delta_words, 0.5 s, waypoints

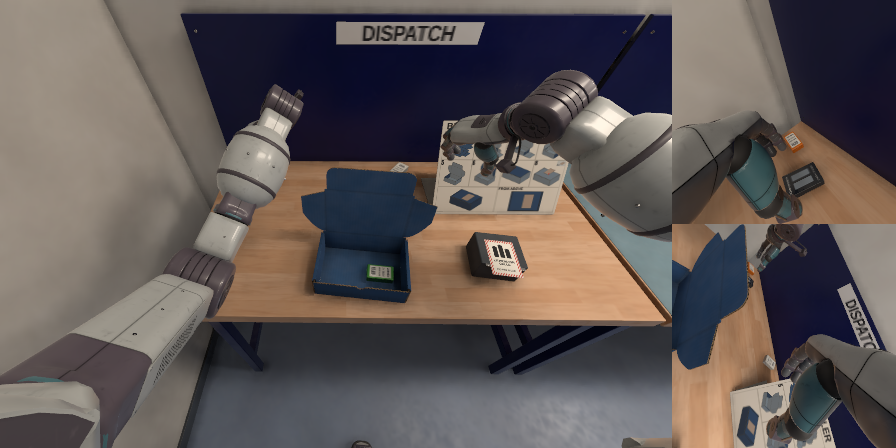R 332 413 561, 36 88 30, -65 0 76, 72, tips 21 12 154, 30 104 155, 6 104 154. L -221 532 756, 7 97 23, 95 0 -31, 81, tips 21 -7 153, 30 -109 155, 5 -109 155. Base. Camera 694, 0 76 65, 100 0 0

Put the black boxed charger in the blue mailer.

R up 2 near 3 tipaway 0 open 1t500500500i500500500m500500500 L up 2 near 3 tipaway 0 open 1t500500500i500500500m500500500 B551493527
